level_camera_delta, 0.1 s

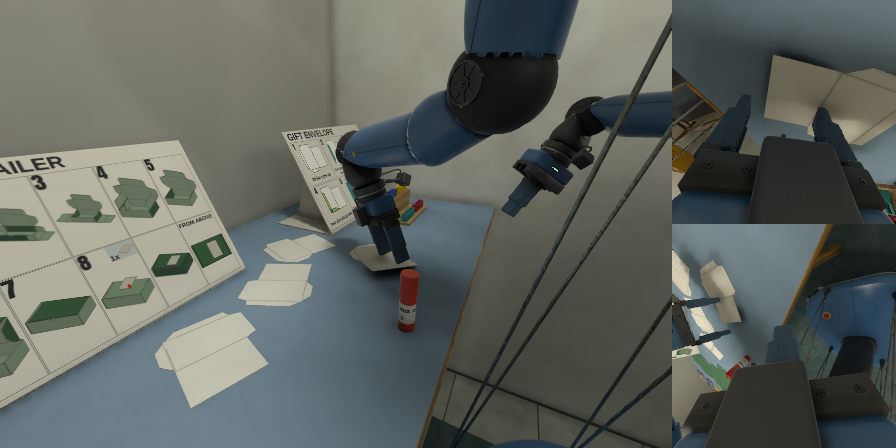R 375 210 631, -55 84 -3, 84 55 4, 0. L 113 284 581, 34 93 -15, -25 25 94, 76. Base. Camera 321, -1 35 94, 100 2 0

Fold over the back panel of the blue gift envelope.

R500501500500500500501 L504514493520503536500 B500500500
